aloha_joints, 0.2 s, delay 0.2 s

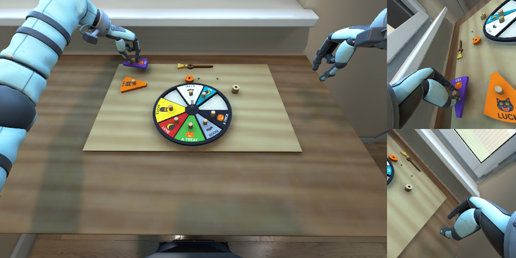R joints 137 95 -104 116 -117 73 -147, 579 -292 923, 0 0 -100, 100 0 0, 14, tips 13 21 105, 13 58 106, 5 37 62. L joints 95 42 -34 42 109 -92 -14, 760 204 834, 0 0 -100, -59 81 0, 2, tips 13 -28 104, 14 -48 106, 6 -37 54. Torso joints 83. Base. Head 0 35. Camera 269 -1 1155, 54 0 -84, 0 -100 0
[1.655, 0.731, -0.588, 0.727, 1.910, -1.605, -0.242, 0.02, 0.013, -0.028, 0.104, 0.014, -0.048, 0.106, 0.006, -0.037, 0.054, 2.391, 1.665, -1.812, 2.030, -2.049, 1.270, -2.574, 0.17, 0.013, 0.021, 0.105, 0.013, 0.058, 0.106, 0.005, 0.037, 0.062, 0.083, 0.000, 0.000, 0.000, 0.001, 0.619]

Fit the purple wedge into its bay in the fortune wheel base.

[1.587, 0.845, -0.665, 1.114, 1.758, -1.511, 0.261, 0.00, 0.014, -0.036, 0.102, 0.015, -0.039, 0.103, 0.006, -0.037, 0.054, 2.390, 1.665, -1.812, 2.030, -2.049, 1.270, -2.574, 0.17, 0.013, 0.021, 0.105, 0.013, 0.058, 0.106, 0.005, 0.037, 0.061, 0.083, 0.000, 0.000, 0.000, 0.002, 0.620]
